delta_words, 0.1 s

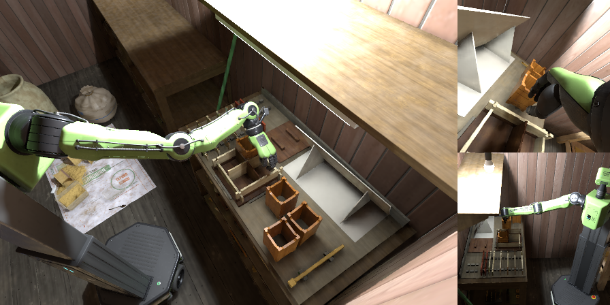R 86 863 589, 3 99 -12, 50 -12 -86, 18, tips 15 31 124, 24 63 126, 6 63 125, -10 40 66. Base. Camera 1054, -6 80 60, 100 8 0

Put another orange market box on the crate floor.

R right 16 down 8 near 40 tipnear 4 ccw 1 tipright 2 open 1t500499500i500500500m500500500r500500500 B500500500
